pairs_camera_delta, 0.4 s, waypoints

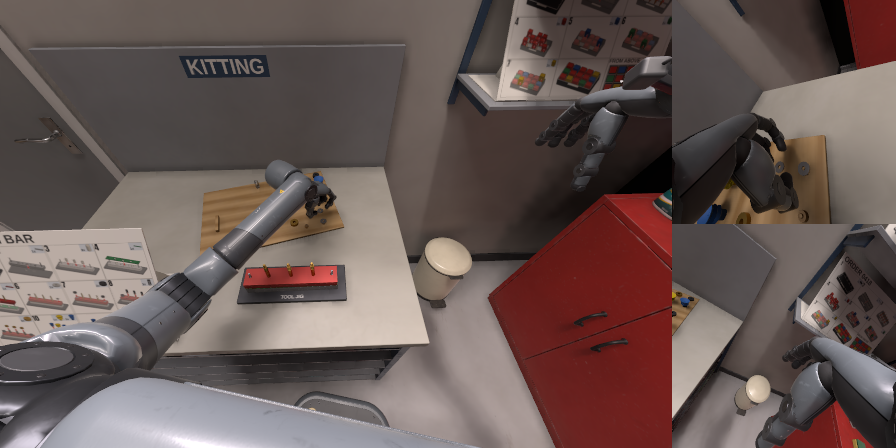R 372 -107 395, 0 64 77, 18 -75 63, 96, tips 17 -13 122, 29 106 123, 6 107 125, -18 107 121. L -52 -44 799, 0 65 76, -65 58 -50, 18, tips 17 -23 108, 26 -70 109, 6 -44 75, -13 -40 66. Base. Head 10 50. Camera 1500, 0 -64 -77

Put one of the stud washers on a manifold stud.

R: position x=+0 y=+0 z=+0 | L: position x=+1 y=+8 z=+18 rotation rx=+0.3 ry=+5.2 rz=+5.6 grip=-1 thumb thumb_x=+0 thumb_y=+0 thumb_z=+0 index index_x=+0 index_y=+0 index_z=+0 middle middle_x=+0 middle_y=+0 middle_z=+0 ring ring_x=+0 ring_y=+0 ring_z=+0 | base forward=+0 left=+0 turn_left=+0.0
